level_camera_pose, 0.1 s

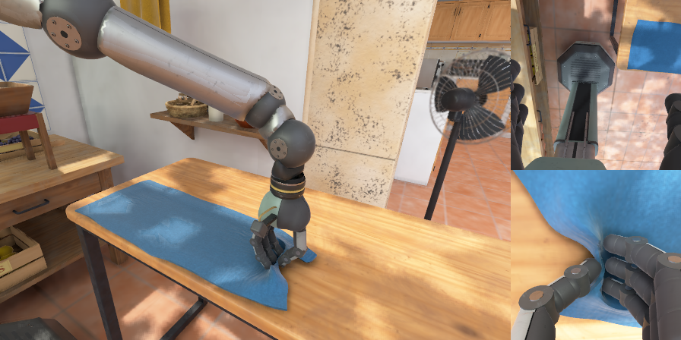R 58 364 421, -1 100 1, -86 -1 51, 3, tips 0 -4 145, 23 16 146, 0 17 147, -23 11 146. L -504 -175 847, 0 100 0, 85 0 -52, 126, tips 0 76 145, 23 -74 147, 0 -74 147, -23 -74 147. Camera 1154, 1 39 92, 100 -2 0
R515591355499600501414499551003t500500500i500500500m500500500r500500500 L374456462500600500585500448126t500500500i500500500m500500500r500500500

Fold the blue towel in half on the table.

R515591355499600500414499551000t500522487i500488497m500486495r500490496
